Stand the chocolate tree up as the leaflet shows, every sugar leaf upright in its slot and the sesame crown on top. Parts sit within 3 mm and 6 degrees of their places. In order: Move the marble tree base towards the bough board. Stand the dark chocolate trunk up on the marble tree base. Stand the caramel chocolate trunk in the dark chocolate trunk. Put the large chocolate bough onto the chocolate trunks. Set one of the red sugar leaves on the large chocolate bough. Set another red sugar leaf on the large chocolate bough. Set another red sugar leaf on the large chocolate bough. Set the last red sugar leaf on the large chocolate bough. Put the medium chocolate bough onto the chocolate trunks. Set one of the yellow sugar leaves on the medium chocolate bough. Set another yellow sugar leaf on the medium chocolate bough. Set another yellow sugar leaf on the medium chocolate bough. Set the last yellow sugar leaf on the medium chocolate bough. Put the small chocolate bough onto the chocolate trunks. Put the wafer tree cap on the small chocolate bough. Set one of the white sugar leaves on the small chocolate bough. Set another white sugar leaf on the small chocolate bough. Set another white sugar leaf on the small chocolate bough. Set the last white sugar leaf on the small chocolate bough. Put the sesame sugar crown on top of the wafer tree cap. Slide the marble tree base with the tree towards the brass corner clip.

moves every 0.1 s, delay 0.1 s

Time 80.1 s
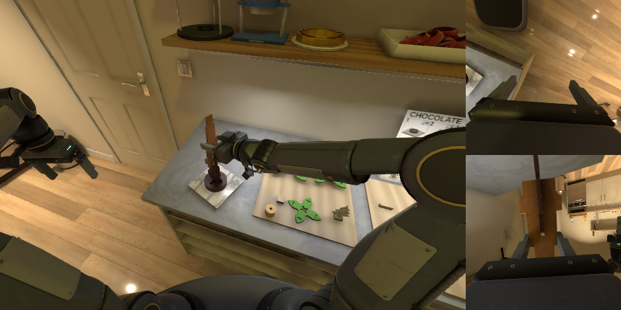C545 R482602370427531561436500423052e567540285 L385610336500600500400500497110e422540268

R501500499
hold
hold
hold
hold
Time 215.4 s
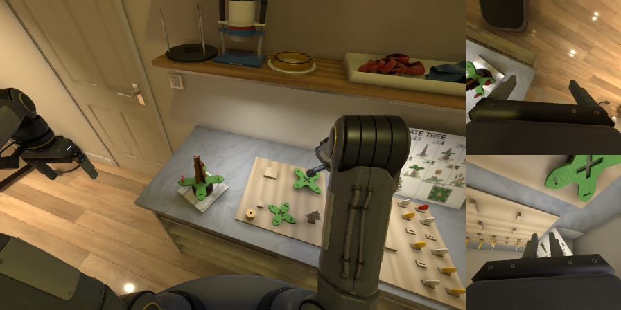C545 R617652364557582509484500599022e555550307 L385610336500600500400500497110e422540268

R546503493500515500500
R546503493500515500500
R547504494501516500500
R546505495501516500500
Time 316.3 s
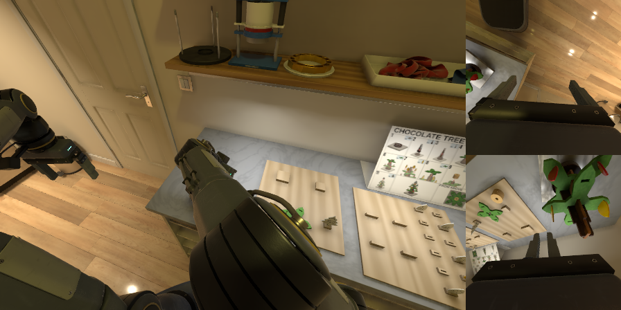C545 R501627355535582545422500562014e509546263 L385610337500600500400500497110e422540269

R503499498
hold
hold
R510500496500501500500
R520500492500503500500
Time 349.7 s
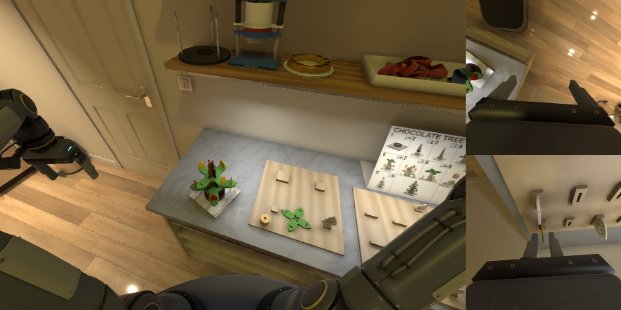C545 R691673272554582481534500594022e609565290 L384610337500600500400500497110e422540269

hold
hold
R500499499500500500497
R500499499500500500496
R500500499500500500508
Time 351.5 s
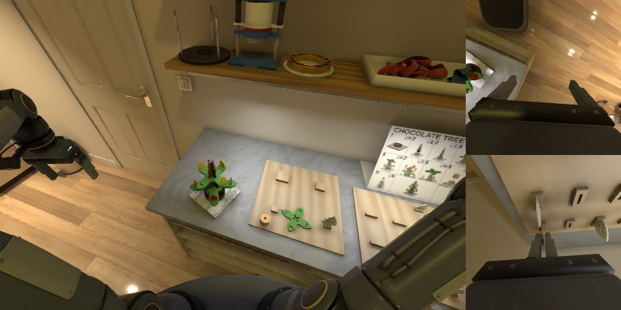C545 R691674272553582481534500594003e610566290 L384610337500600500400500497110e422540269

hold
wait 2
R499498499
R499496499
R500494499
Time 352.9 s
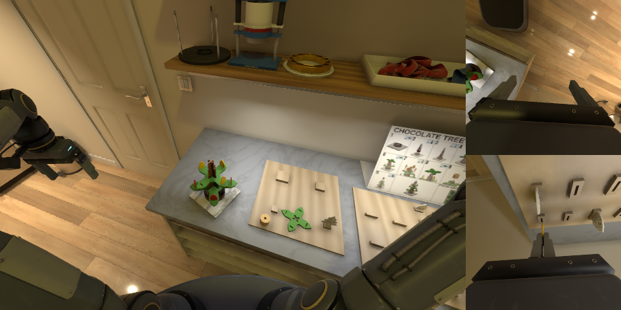C545 R691668272553582481534500594002e607562288 L384610337500600500400500497110e422540269

hold
hold
hold
R499494505500498500500
R497487514500497500500
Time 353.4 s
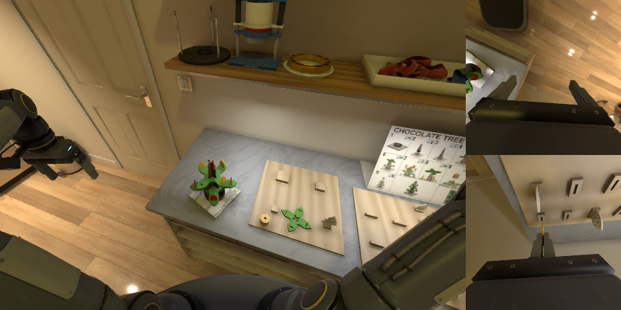C545 R691667273554582481533500595002e607561288 L384610337500600500400500497110e422540269

R495479524500494499500
R493474531500492499500e483483495
R491473534500491500500
R487476534500490500500
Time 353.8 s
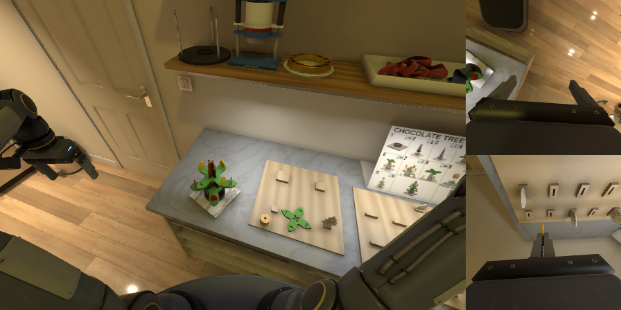C545 R688657285556582487522500597002e600555286 L384610337500600500400500497110e422540269

R479485533500489500500
R471493533500487500500
R466496533500486500500
R465495533501486500500
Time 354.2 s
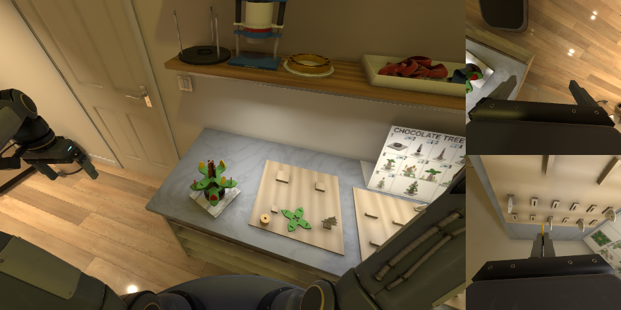C545 R679653298557582496507501600002e593550286 L384610337500600500400500497110e422540269

R466495533501486500500
R467495532500486500500
R466495533500485501500
R467495532500486501500
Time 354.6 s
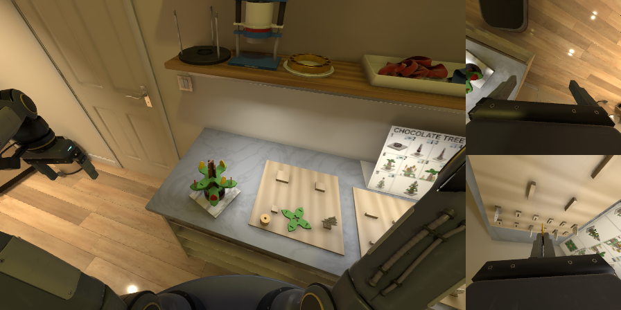C545 R663651314556582510483500599002e583544285 L384610336500600500400500497110e422540269

R467495532500486500500
R466496533500486500500
R467495533500485500500
R468495532500486500500
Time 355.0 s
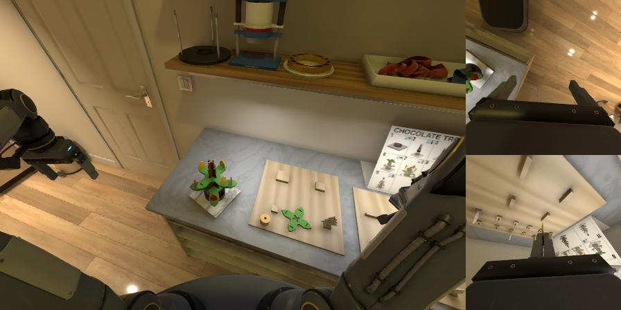C545 R649649328553582521463500593002e577542284 L384610336500600500400500497110e422540269

R467495532500486500500
R466496532500485500500
R467495532500485500500
R468495532501486500500
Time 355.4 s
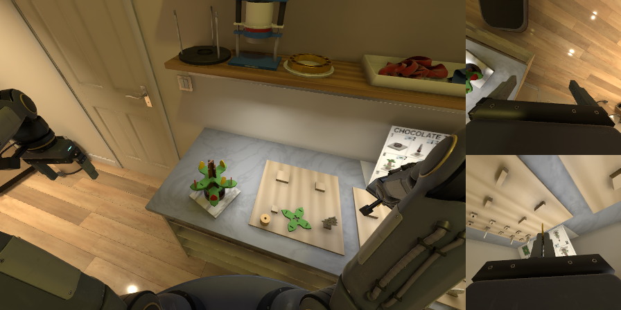C545 R636647340549582530446501584002e573541284 L384610336500600500400500497110e422540269

R468495533501486500500
R468495533500486501500
R466494533500486501500
R465495531500486500500
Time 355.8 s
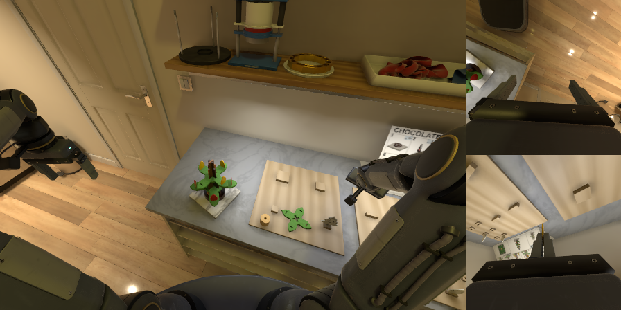C545 R621645357540582541428500570002e572540284 L384610336500600500400500497110e422540269

R465494524500485500500
R465493517500484500500
R465492508501483500500
R464492503501483500500
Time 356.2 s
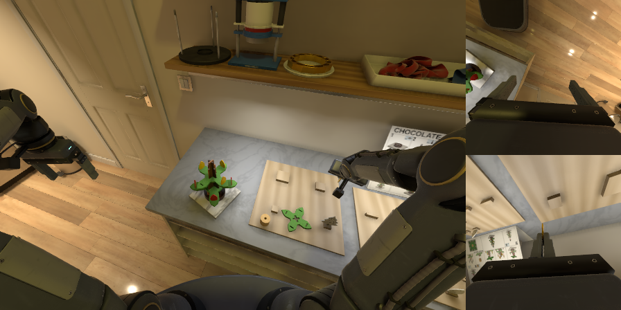C545 R606643365530582549414501551002e573540282 L384610336500600500400500497110e422540269

R464491502500483501500
R464491502500483501500
R465492502500483500500
R466492502500483500500
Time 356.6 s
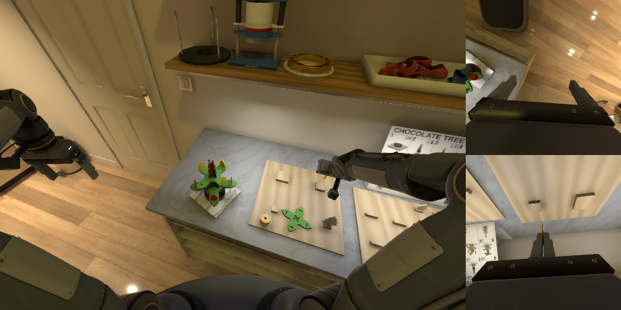C545 R592639366518582555405500531002e576539276 L384610336500600500400500497110e422540269

R465492502500483500500
R464491502500483500500
R464492502500483500500
R465492501500483501500
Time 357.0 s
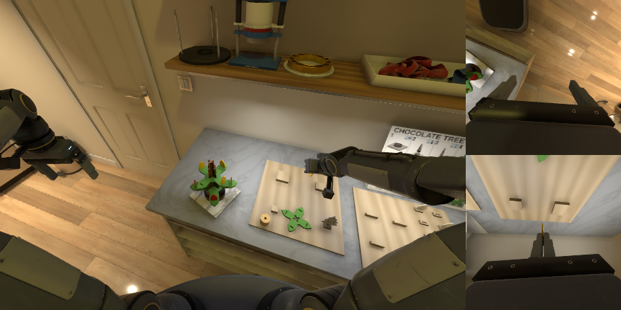C545 R575636367503582557400501503002e578539272 L384610336500600500400500497110e422540269

R465492502500483501500
R464492503500483500500
R465492502500483500500
R465492501500482500500
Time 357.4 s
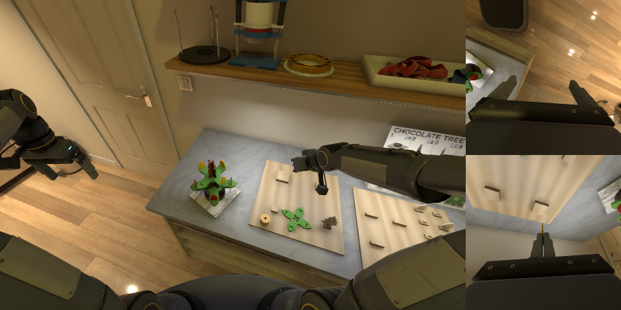C545 R560632369488582556402501478002e580539272 L384610336500600500400500497110e422540269

R465493500500483500500
R464492500500483501500
R461491495500485501500
R460492489500488500500
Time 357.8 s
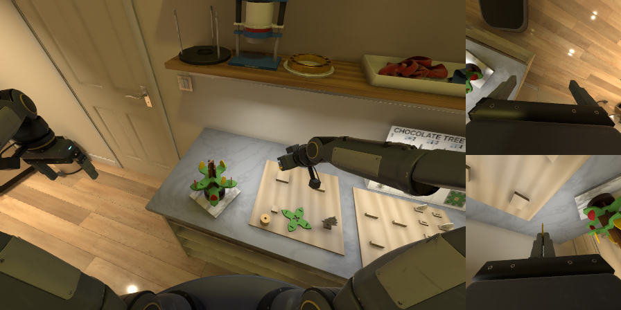C545 R547630369476582552409500458002e580540274 L384610336500600500400500497110e422540269

R456491484500489500500
R459491484500490500500
R475494490500494500500
hold
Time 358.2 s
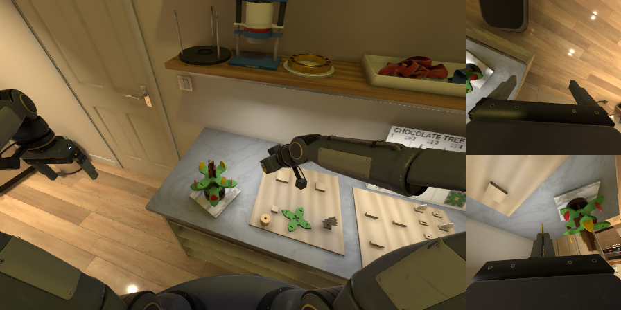C545 R529626363469582548417501444002e579539274 L384610336500600500400500497110e422540269

R500499499
R501500499500500501500
hold
hold
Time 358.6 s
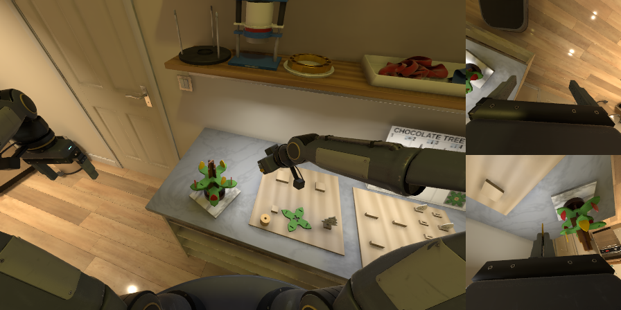C545 R529626363468582547417500444002e579539274 L384610336500600500400500497110e422540269

hold
hold
R501499499
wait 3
R483496492500496500500
R466493485500491500500
R458492482500490500500
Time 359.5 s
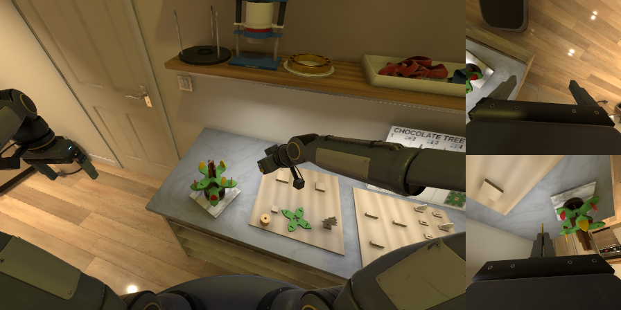C545 R524625361466582546420500440002e578539274 L384610336500600500400500497110e422540269

R458493483500490500500
R458493484500490500500
R457493484500490500500
R459494487500491500500
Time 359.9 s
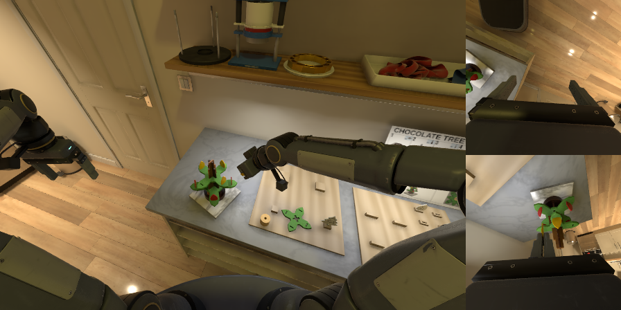C545 R506622354460582540429501429002e574539277 L384610336500600500400500497110e422540269

R459497491500492500500
R458502500
R457506507
R458508510
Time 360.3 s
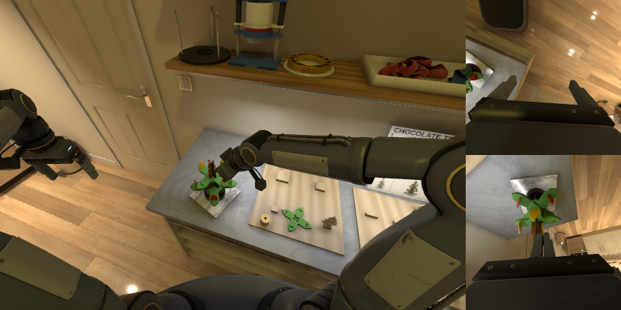C545 R490622352457583537436501423002e568539284 L384610337500600500400500497110e422540269

R460511511
R470520508
R484527504
R495526501
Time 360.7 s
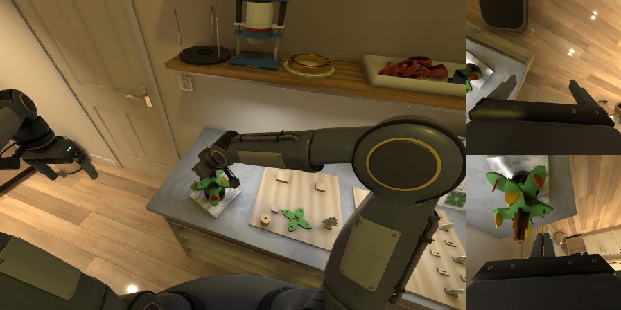C545 R472630356457583536436501423002e552543295 L385610336500600500400500497110e423540268

R500518500
R502509499
hold
hold
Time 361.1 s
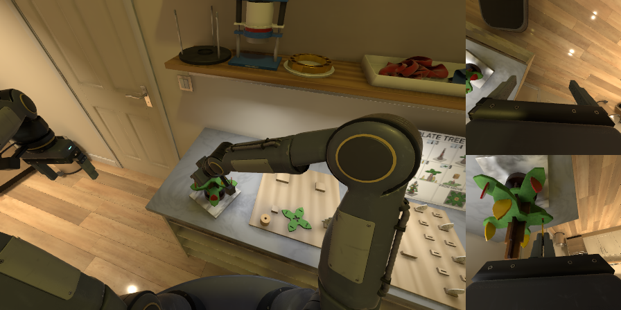C545 R472636357457582537436501423002e550544297 L385610336500600500400500497110e422540268

R501499499
hold
R501500499
R501501498
R501502497
R500503497
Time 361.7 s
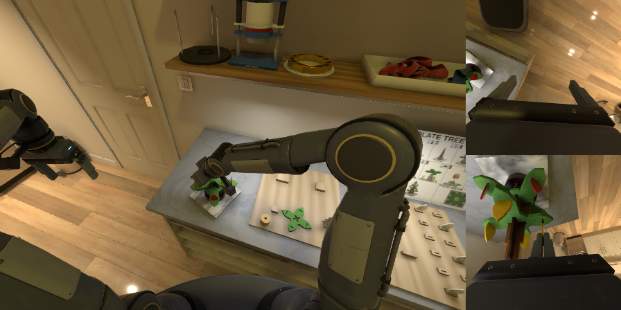C545 R472637356457582537436501423002e549544297 L385610336500600500400500497110e422540269

R501502498
R501501498
hold
hold
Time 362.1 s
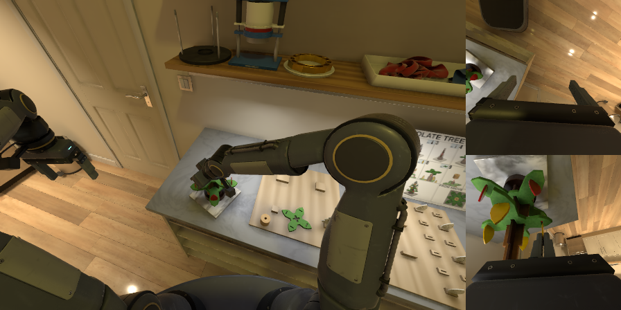C545 R471638356457582537436501423002e549544297 L385610336500600500400500497110e422540269

hold
hold
hold
R502499499
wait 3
R502500499
R502501500
R502501500
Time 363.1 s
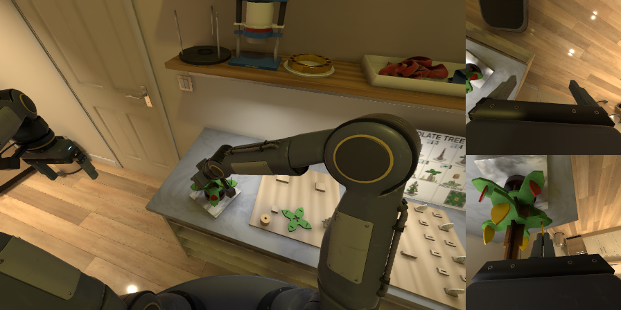C545 R472638356457582537436501423002e549544297 L385610336500600500400500497110e422540269

hold
hold
R501500499
hold
R501500500
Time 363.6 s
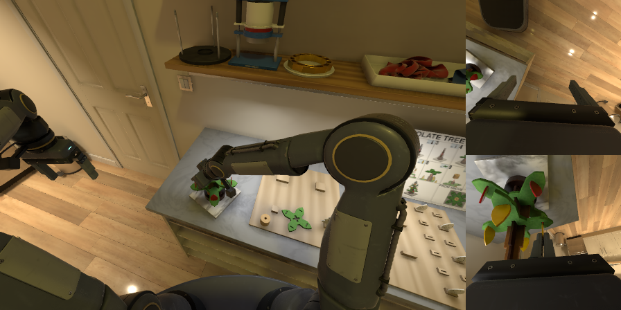C545 R472639356457582537436501423002e549544297 L385610336500600500400500497110e422540269

R500501500
hold
R501501499
R501501499
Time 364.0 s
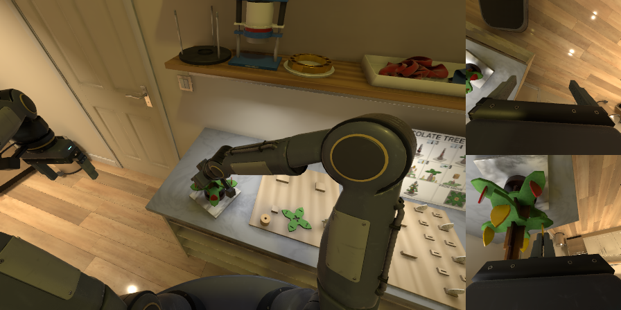C545 R472639357457582537436501423002e548544297 L385610336500600500400500497110e422540269

R502502499
R501502499
R501502499
R501501499
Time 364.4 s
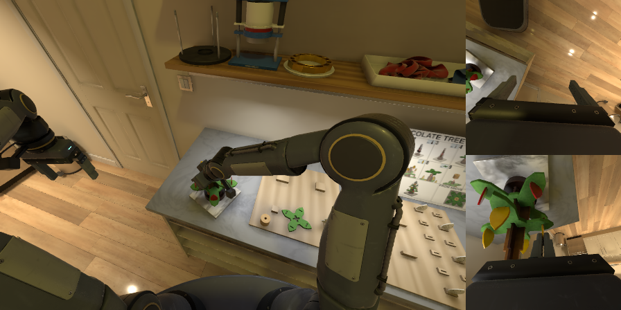C545 R472640357457582537436501423002e548544298 L385610336500600500400500497110e422540269

R501501499
R501501499
R501501499
hold
